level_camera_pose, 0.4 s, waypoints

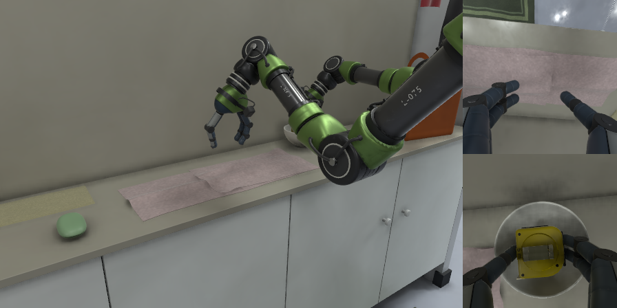R 268 359 1267, -18 94 29, 85 0 52, 61, tips 0 -38 145, 12 39 146, -12 39 146. L -15 289 892, -11 98 18, -85 0 -53, 62, tips 0 40 145, 12 -39 147, -12 -39 147. Camera 436, 0 35 94, 100 1 0
R567590567482594529585500552061t500500500i500500500m500500500 L496572473489598518415500447062t500500500i500500500m500500500

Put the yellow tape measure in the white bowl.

R567598567482594529585500552047t500501500i500499500m500499500
